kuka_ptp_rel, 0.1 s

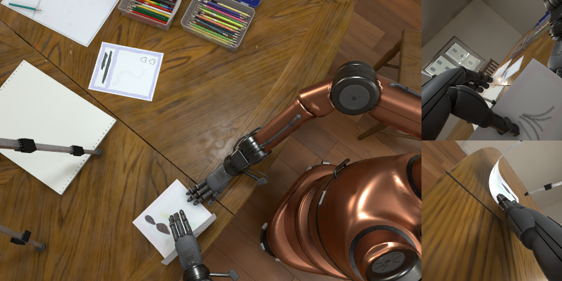R joints -12 85 18 80 -65 -6 0, 462 234 724, 5 19 -98, 27 94 20, 25, tips 47 87 63, 22 120 81, 4 129 85, -15 122 82. L joints 72 38 26 112 -101 -44 19, 444 374 877, 49 -26 -83, -73 39 -55, 77, tips 12 6 105, 18 -85 105, 3 -83 105, -10 -84 102. Torso joints 88. Camera 407 321 1805, 14 -18 -97, -77 -64 0

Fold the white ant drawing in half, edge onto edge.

R: GRIP(21.6)
L: PTP_REL {A1 -4.66, A2 0.93, A3 -2.23, A4 -3.92, A5 -5.45, A6 1.18, A7 6.28}
L: GRIP(80.4)
L: SET_thumb({thumb_x 0.0, thumb_y 3.8, thumb_z -1.2})
L: SET_index({index_x 0.0, index_y -3.1, index_z -1.3})
L: SET_middle({middle_x 0.0, middle_y -4.6, middle_z 0.0})
L: SET_ring({ring_x 0.0, ring_y -3.7, ring_z 0.0})
